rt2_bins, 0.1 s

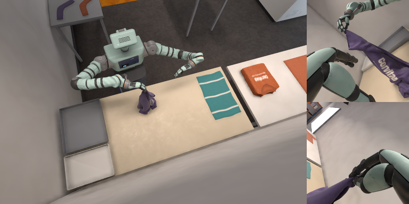R 491 2 478, 36 52 -78, 45 63 63, 0, tips 10 43 100, 19 46 105, 3 44 103. L 416 341 353, 12 -49 -87, -21 84 -50, 81, tips 13 10 103, 18 -89 104, 3 -90 105. Base. Camera 911 -134 1430, -30 16 -94, 39 92 3

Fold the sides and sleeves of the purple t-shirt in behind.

0 136 124 114 124 131 127 255 128 128 128 128 128 128 128 128 128 128 128 128 128 128 128 0 128 128 128 128 128 128 128 128 128 128 128 128
